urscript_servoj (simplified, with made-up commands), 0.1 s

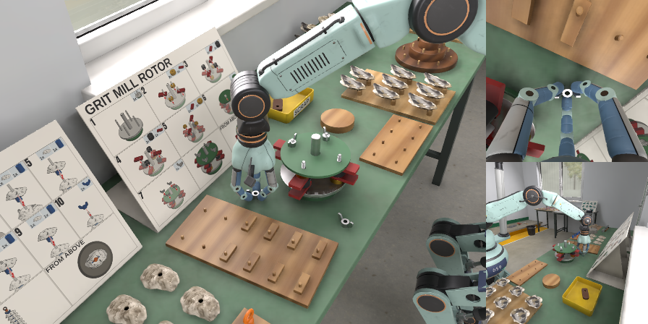R joints -29 50 61 -6 59 39, 541 314 755, -1 0 -100, 99 -12 -1, 16, tips 0 -14 147, 14 8 147, -15 8 147. Torso joints 155. Base. Camera 200 930 1441, 39 -66 -65, -88 -47 -6
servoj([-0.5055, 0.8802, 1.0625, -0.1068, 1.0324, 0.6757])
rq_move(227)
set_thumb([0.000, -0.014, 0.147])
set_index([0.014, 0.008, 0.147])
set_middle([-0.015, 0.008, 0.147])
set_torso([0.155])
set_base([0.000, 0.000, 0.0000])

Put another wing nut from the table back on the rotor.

servoj([-0.5064, 0.8702, 1.0637, -0.1067, 1.0408, 0.6760])
rq_move(255)
set_thumb([0.000, -0.011, 0.146])
set_index([0.010, 0.006, 0.146])
set_middle([-0.010, 0.006, 0.146])
set_base([0.000, 0.000, 0.0001])
